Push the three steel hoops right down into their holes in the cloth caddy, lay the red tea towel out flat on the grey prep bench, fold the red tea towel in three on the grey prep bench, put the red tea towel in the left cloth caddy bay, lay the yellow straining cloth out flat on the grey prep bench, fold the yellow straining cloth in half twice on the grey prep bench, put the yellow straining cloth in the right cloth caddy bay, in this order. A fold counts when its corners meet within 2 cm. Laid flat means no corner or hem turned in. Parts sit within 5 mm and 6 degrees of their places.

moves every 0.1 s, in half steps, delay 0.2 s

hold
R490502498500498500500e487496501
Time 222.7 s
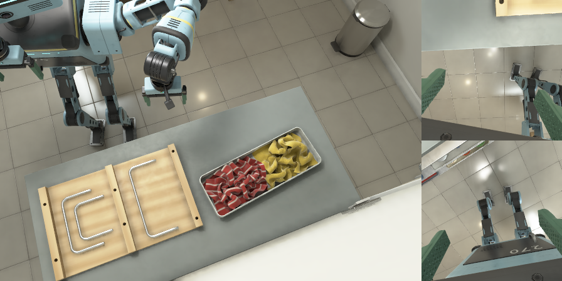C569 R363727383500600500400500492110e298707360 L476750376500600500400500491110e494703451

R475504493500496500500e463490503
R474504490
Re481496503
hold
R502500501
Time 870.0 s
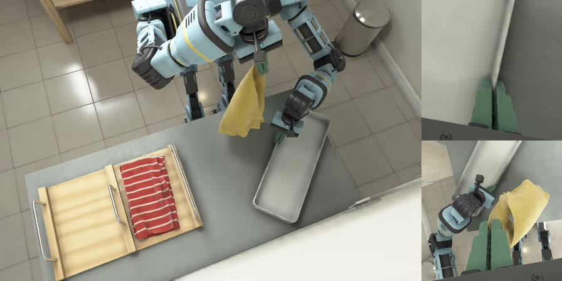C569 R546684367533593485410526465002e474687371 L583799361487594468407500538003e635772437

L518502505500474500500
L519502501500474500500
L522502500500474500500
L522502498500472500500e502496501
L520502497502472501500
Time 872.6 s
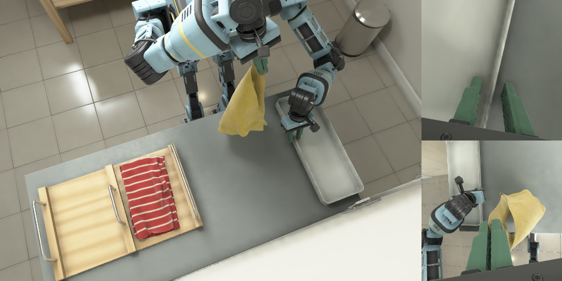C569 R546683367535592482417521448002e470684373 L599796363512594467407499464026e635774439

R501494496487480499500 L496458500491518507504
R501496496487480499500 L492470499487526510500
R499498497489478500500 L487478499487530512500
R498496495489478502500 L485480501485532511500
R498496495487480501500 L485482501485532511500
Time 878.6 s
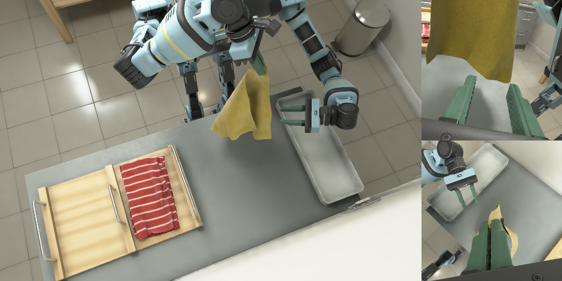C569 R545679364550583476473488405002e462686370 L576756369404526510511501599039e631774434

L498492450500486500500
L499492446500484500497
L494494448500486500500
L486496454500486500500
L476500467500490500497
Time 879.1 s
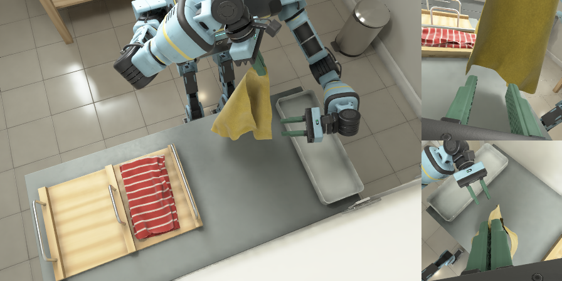C569 R545679363550583476473488405002e462686370 L575754357403526500500500600036e628770428

L468504477500496500495
L461508485
L456512492
L460512497
L468510500e496508500
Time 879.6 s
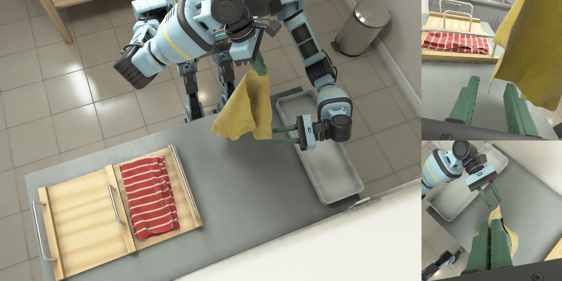C569 R545679363550583476473488405002e462686370 L566755348404526494494500600031e622769424

L482506502
L496502500500500500503
hold
L500500500500500500495
hold
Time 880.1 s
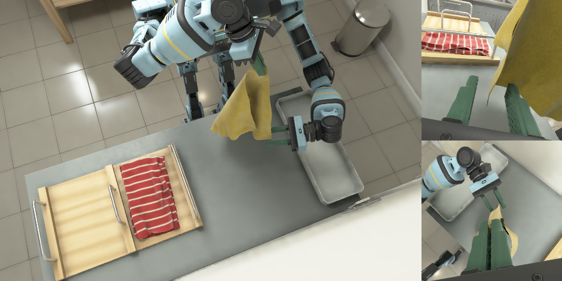C569 R545679363550583476473488405002e462686370 L561757348404526494494500600034e621770423

hold
L500500500500500500494
hold
L500500500500500500494
hold
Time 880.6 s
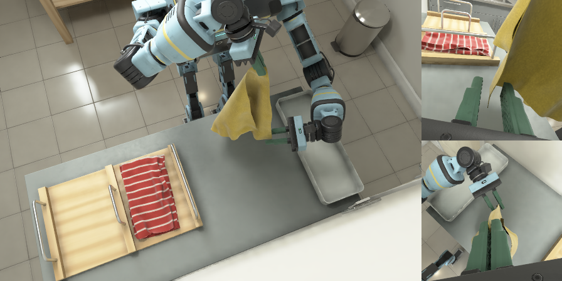C569 R545679363550583476473488405002e462686370 L561757348404526494494500600024e621770423

L500500500500500500494
hold
L500500500500500500496
hold
L500500500500500500497
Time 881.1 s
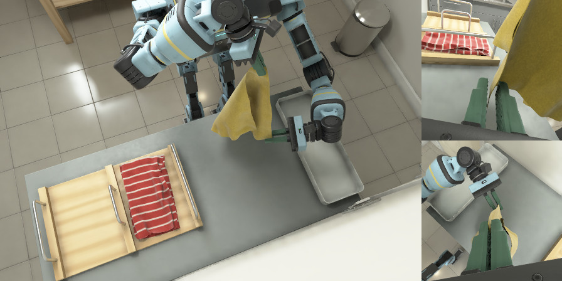C569 R545679363550583476473488405002e462686370 L561757348404526494494500600012e621770423

hold
hold
hold
hold
hold
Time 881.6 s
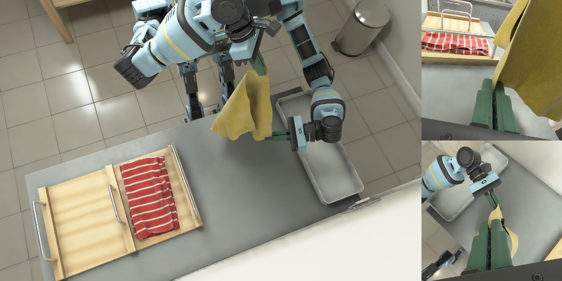C569 R545679363550583476473488405002e462686370 L561757348404526494494500600002e621770423

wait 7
R498500499502504501500 L506494502499498497500
R497500497504508500500 L509488505500496496500
R496500494505514498500 L511482504500496494500
R495500492508518497500 L514480503499494491500
R492498488510524495500 L516476504499492487500
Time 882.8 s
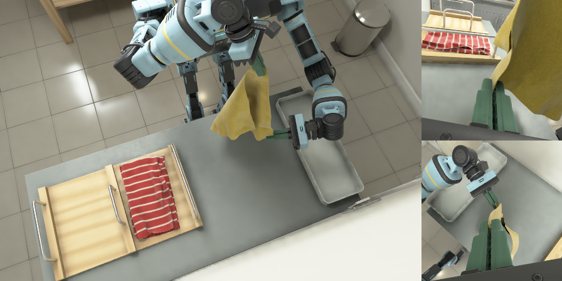C569 R545679363549584475468491406002e462686371 L562755349404528492492501600002e622770424

R491498486511528494500 L518472505499492485500
R491500486511528494500 L519470505499492485500
R491502486511530494500 L521470506499492485500
R491500486514530492500e490494505 L521468508499492485500
R492500488514530492500 L522466509499492485500
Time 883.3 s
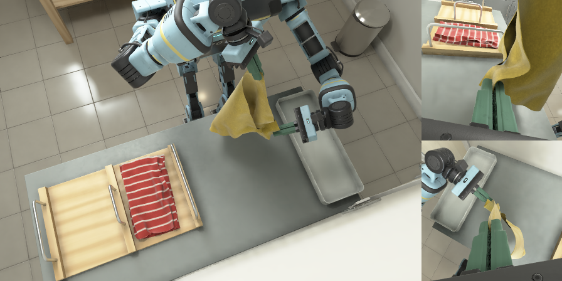C569 R542679359547584472446502416002e461686371 L567748350410540485485503599002e627764424

R490500487513530494500 L523466507499492485500
R491502486511528494500 L524468505499490485500
R491502486511528494500 L526470506499490485500
R492502486513530494500 L523470507499492485500
R492500488513530494500 L521468506499492485500
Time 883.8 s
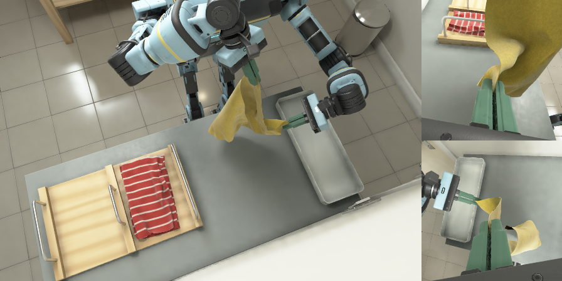C569 R540679356544584470427514433002e459685372 L572740352417551478478506597002e633756425

R492502488511530494500 L519466505499492485500
R489502485511530494500 L519468505499492485500
R489502485513528494500 L519468505499490485500
R491500486513528494500 L521468506498490484500
R492500488511530494500 L523468507498492484500
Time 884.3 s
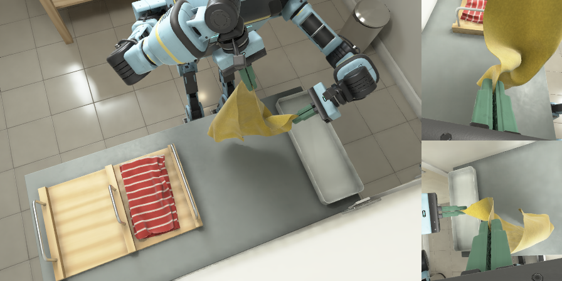C569 R537680352540586467412526461002e458684372 L579730353428563471471510595002e636746425

R492504488511530494500 L521468506499492485500
R489506485513530494500 L518468505499492485500
R488508482512530492500 L514470503499492485500
R488508482510530491500 L513472501500492483500
R486510482509528493500 L509474499498494482500
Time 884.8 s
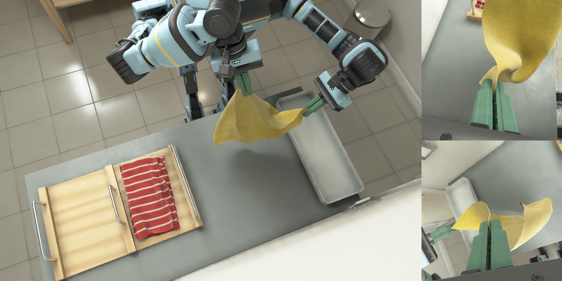C569 R535680349536587467407534487002e458684372 L584722355440572465465516592002e638736425

R484510481507530492500 L506474500498494482500
R485512479508530490500 L506476500499494480500
R485512479508530490500 L506476502499494480500
R485512479510530491500 L506476500498494482500e495458502
R486510482510530491500 L506474500500494483500e497450507
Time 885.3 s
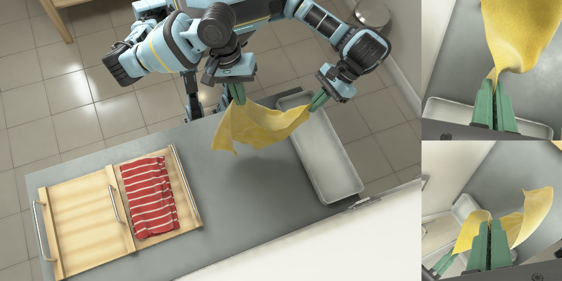C569 R531684343534587464411542519002e455686371 L587714355457581461463523590002e636726424

R486510482507530492500e487500501 L506474500500492483500e496446509
R485514479507530492500 L506476502498492482500e496448511
R484510481508530490500 L506470502496494481500e495446513
R485516479510530491500 L504476501500494483500
R485514479509530493500 L504476500500494483500e485458505
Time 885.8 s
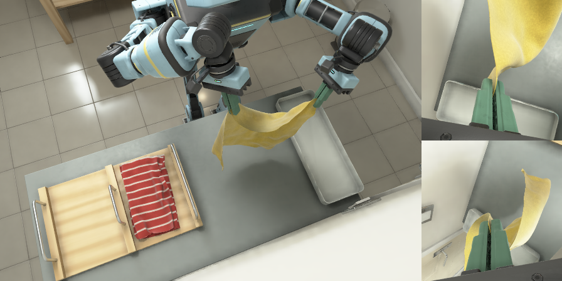C569 R526686337530587462425546547002e451686371 L588707355474587458462531587002e635712426

R485508479507530492500 L505470498498494482500e485448511
R484510481508530490500 L506472500498494482500
R484512481510530491500 L506472500498494482500e482456508
R484510481510530491500 L509474499498494482500e482452512
R486510482509530493500 L509476499498494482500
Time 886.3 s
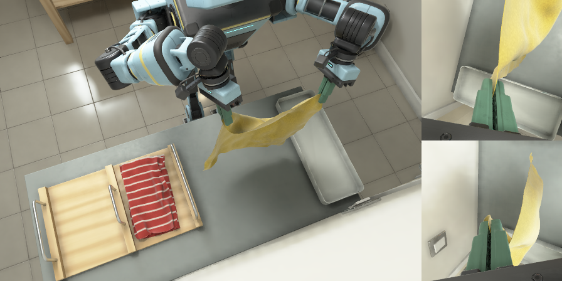C569 R522690332527588462446547570002e449688370 L590700355491590456462537585002e631700428

R489510485507530492500 L506480500498494482500e479464509
R490504487507528492500 L504476501498494482500
R489504489504518495500 L504482501e484474507
R491504490 L504486501
hold
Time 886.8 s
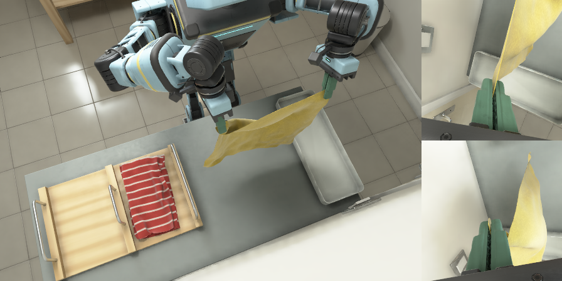C569 R519692327524590462470543585002e448690370 L591694355508589456465544582002e625689430

R497502497
hold
hold
hold
hold
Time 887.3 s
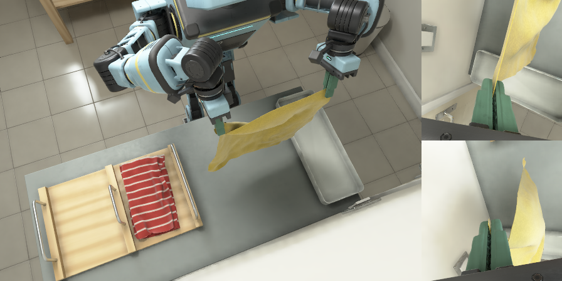C569 R518693326524589462471544585002e448690370 L591692355508589455465544582002e624687431

hold
hold
hold
hold
hold
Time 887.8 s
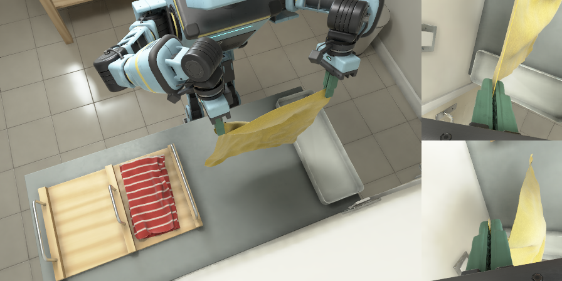C569 R518693326524589462471544585002e448690370 L591692355508589455465544582002e624687431

hold
hold
hold
hold
hold
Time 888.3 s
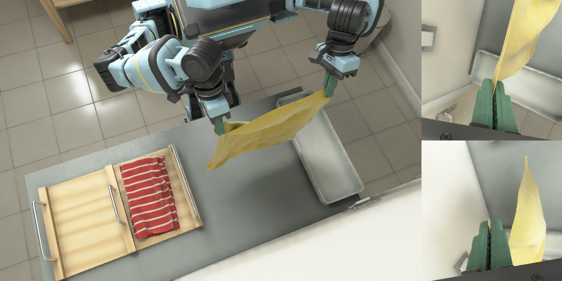C569 R518693326524589462471544585002e448690370 L591692355508589455465544582002e624687431

hold
hold
hold
hold
hold
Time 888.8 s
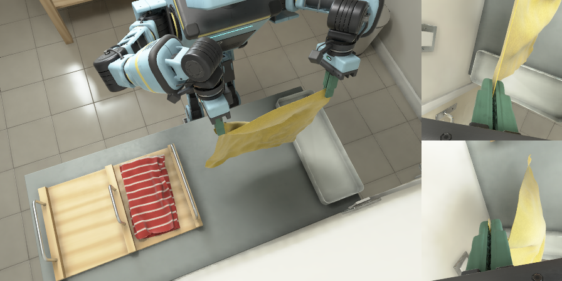C569 R518693326524589462471544585002e448690370 L591692355508589455465544582002e624687431

hold
hold
hold
hold
hold
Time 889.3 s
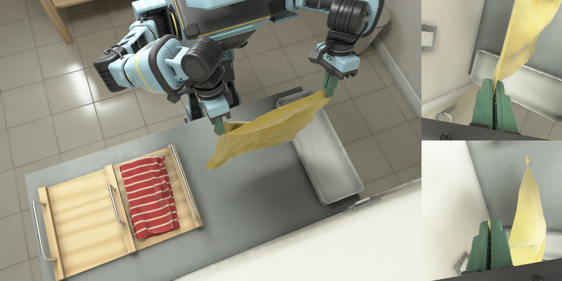C569 R518693326524589462471544585002e448690370 L591692355508589455465544582002e624687431

hold
hold
hold
R499504491 L503504493
R500508483 L507508483498498499500
R504512474497500501500 L509512476497498497500
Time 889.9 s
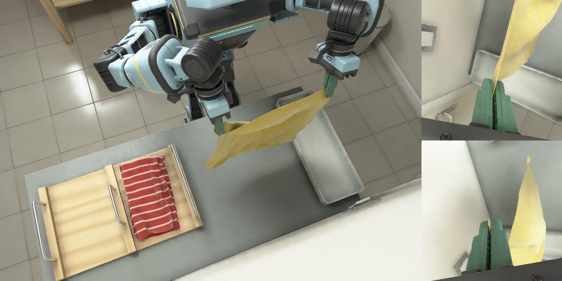C569 R518693326524589462471544585002e448690370 L591692355508589455465544582002e624687431

R505512470494502500500 L511512472497500497500
R506512464494502500500 L511516466494500498500
R507514460494500500500 L513520460493498497500
R509518454492500499500 L517522457495498496500
R508518452491500501500 L517520457495500496500
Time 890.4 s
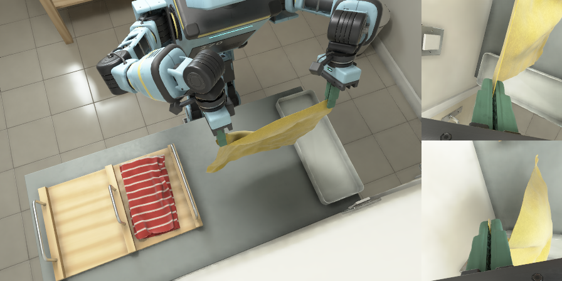C569 R520696319524588459472547584002e449692368 L593696348510587452465548581002e623689429

R505518453491500501500 L517518457493500497500
R507518455492502499500 L518516458493498497500e495508492
R507518455492502499500 L518518460493498495500
R507520453491500501500 L516518459493500495500
R507522453491500501500 L515520456493500497500
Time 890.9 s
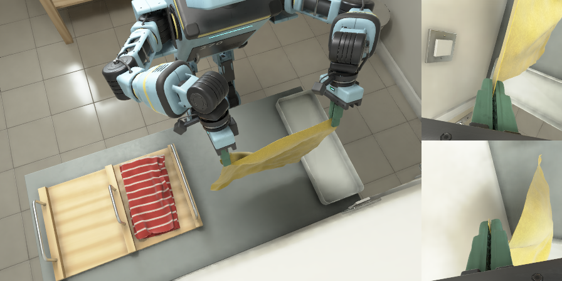C569 R523700307525585453473552581002e453695366 L597700336513584448466553578002e621692425

R507520453492502499500 L515518456494498498500
R507518455492502499500 L516518459495498496500
R504518457492502499500 L517516462493498495500
R503516458491502501500 L516514465493498495500
R503512465493500502500 L516512470493498497500
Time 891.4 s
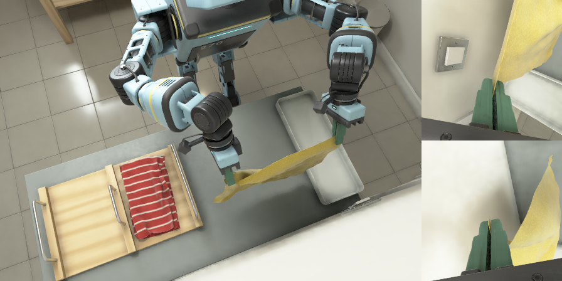C569 R525705296526581448474558578002e457698364 L600705326516581444468558575002e617695420

R500508472496500500500 L514512475
R499508480 L511512483
R496506488497502501500
hold
hold
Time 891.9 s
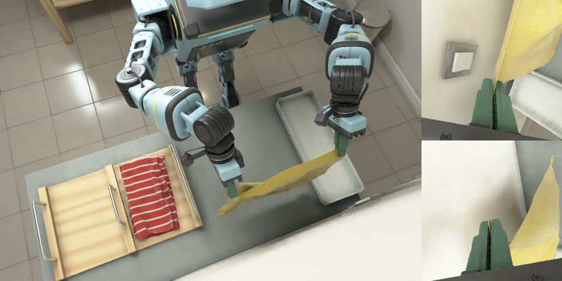C569 R527708288527579445474561575002e460700363 L602708318518578440469562572002e613698417

hold
L506502500
hold
hold
hold
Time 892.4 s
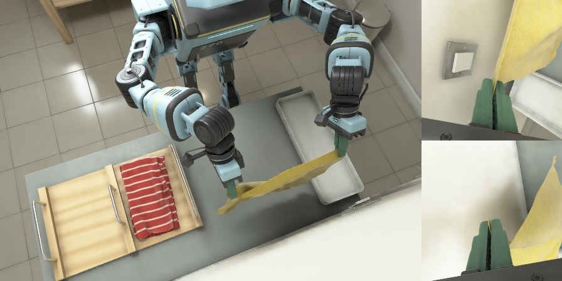C569 R527708288527579444475561575002e460700363 L602708318518578440469562572002e613698417

hold
hold
hold
hold
hold
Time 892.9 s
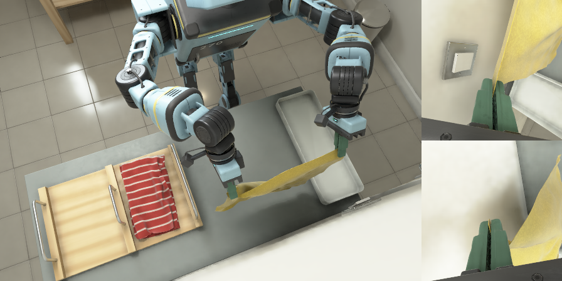C569 R527708288527579444475561575002e460700363 L602708318518578440469562572002e613698417

hold
hold
hold
hold
hold
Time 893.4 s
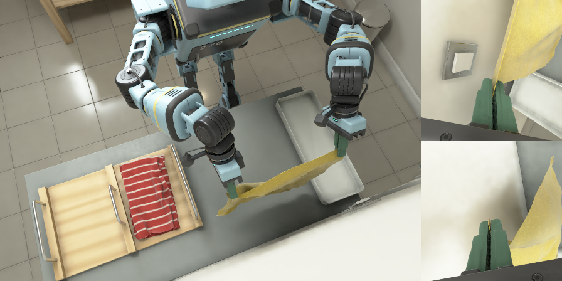C569 R527708288527579444475561575002e460700363 L602708318518578440469562572002e613698417

hold
hold
hold
hold
hold
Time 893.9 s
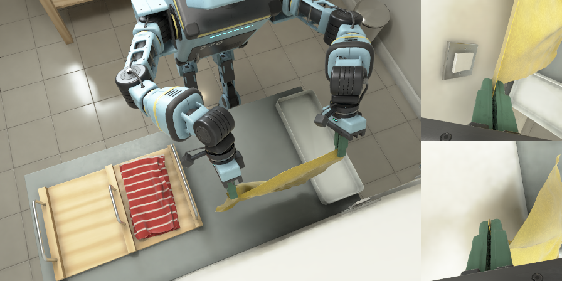C569 R527708288527579444475561575002e460700363 L602708318518578440469562572002e613698417

hold
hold
hold
hold
R494500498 L506500502
R494486500e498486506 L503484503e496498499
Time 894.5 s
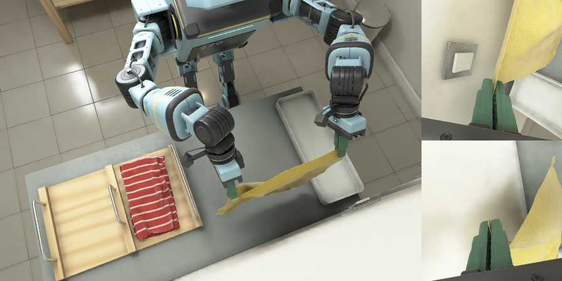C569 R527708288527579444475561575002e460700363 L602708318518578440469562572002e613698417

R492462503497500501500e500470511 L502462505499500497500e489494496
R492440505496500500500e505456515 L502442507496500499500e481482495
R492442503e512456518 L503442508498498499500e471480497
R496444500497502501500e514450520 L505444504498498499500e467468502
R496462499e514460520 L506466502e468472505
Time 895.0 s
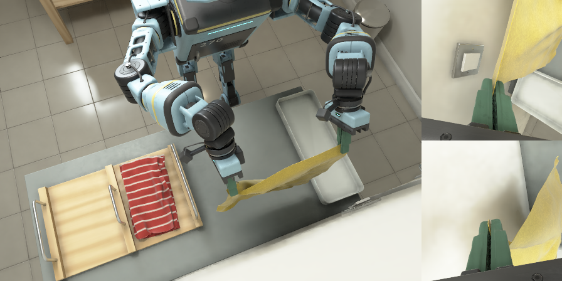C569 R527701289527578444475562574002e461695365 L601700319518577439470563571002e610696416

R498470495e519462522 L507472498e458470508
R497476492e526460527 L508476495e443460510
R498504489503500503500e532474528 L509504493504498501500e434466511
R499524485 L510528491506498502500
R499526487503502503500 L510530491
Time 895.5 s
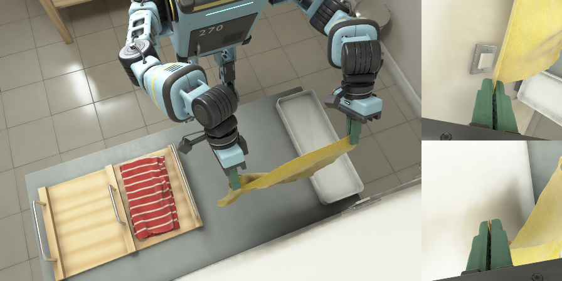C569 R527688290527577443475563573002e466682372 L601687319518577438470564571002e598686418

hold
hold
hold
L502498505
hold
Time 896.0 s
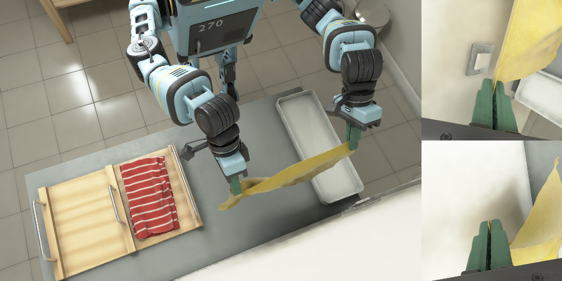C569 R528691288526579445474561575002e470681373 L602691317518578440469562572002e592684419

hold
hold
hold
hold
hold
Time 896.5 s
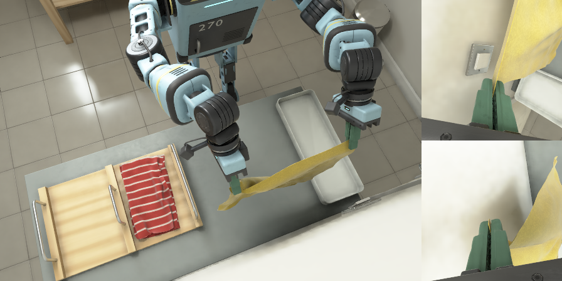C569 R527691288526579445475561575002e470681373 L602691317518578440469562572002e592684419

hold
hold
hold
hold
hold
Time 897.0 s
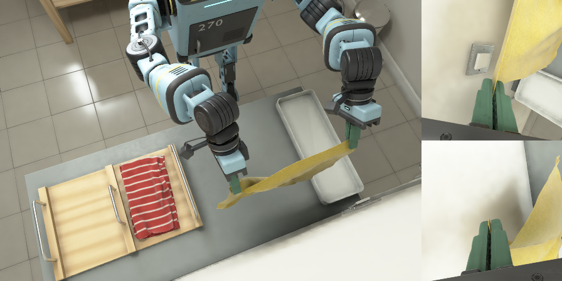C569 R527691288526579445475561575002e470681373 L602691318518578440469562572002e592684419

hold
hold
hold
hold
hold
